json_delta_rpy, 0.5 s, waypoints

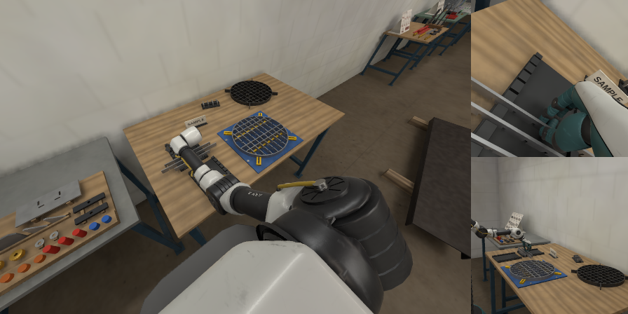R 644 -182 34, 0 1 -100, 100 -2 0, 0, tips 15 40 124, 23 54 126, 6 54 125, -10 41 57, -21 41 52. Base. Head -38 52. Camera 52 -49 699, 48 -38 -79, -62 -79 0

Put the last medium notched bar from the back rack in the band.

{"arm": {"position": {"x": 0.3, "y": -1.2, "z": 11.8}, "rotation": {"roll": 0.1, "pitch": 0.0, "yaw": 0.0}, "thumb": {"thumb_x": 1.2, "thumb_y": 13.9, "thumb_z": -4.8}, "index": {"index_x": -1.7, "index_y": -8.3, "index_z": -3.2}, "middle": {"middle_x": -0.1, "middle_y": -5.1, "middle_z": -2.3}, "ring": {"ring_x": -0.8, "ring_y": 0.6, "ring_z": -1.1}, "little": {"little_x": -0.1, "little_y": 1.2, "little_z": -1.3}}}
